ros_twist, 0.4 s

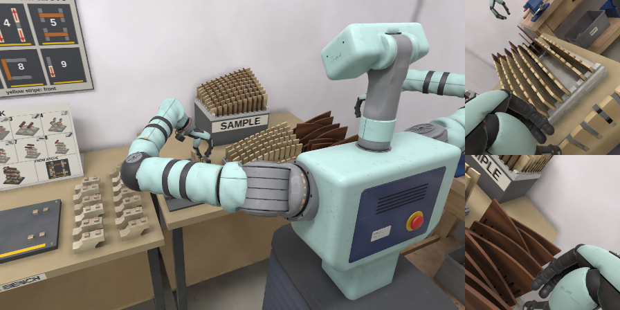R 447 -418 209, 0 0 -100, 100 0 0, 14, tips 12 26 104, 17 52 105, 3 52 105. L 531 208 113, 0 -4 -100, -5 100 -4, 12, tips 12 -27 104, 18 -52 106, 3 -52 106. Base. Camera -317 493 658, 77 -36 -52, -40 -91 4

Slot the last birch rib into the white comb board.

right_twist: {linear: {x: 0.000, y: 0.000, z: 0.000}, angular: {x: 0.00, y: 0.00, z: 0.00}}
right_gripper: {position: 0.014}
right_thumb: {thumb_x: 0.000, thumb_y: 0.000, thumb_z: 0.000}
right_index: {index_x: 0.000, index_y: 0.000, index_z: 0.000}
right_middle: {middle_x: 0.000, middle_y: 0.000, middle_z: 0.000}
left_twist: {linear: {x: -0.001, y: 0.000, z: -0.024}, angular: {x: 0.00, y: 0.00, z: -0.01}}
left_gripper: {position: 0.012}
left_thumb: {thumb_x: 0.000, thumb_y: 0.000, thumb_z: 0.000}
left_index: {index_x: 0.000, index_y: 0.000, index_z: 0.000}
left_middle: {middle_x: 0.000, middle_y: 0.000, middle_z: 0.000}
cmd_vel: {linear: {x: 0.000, y: 0.000}, angular: {z: 0.000}}
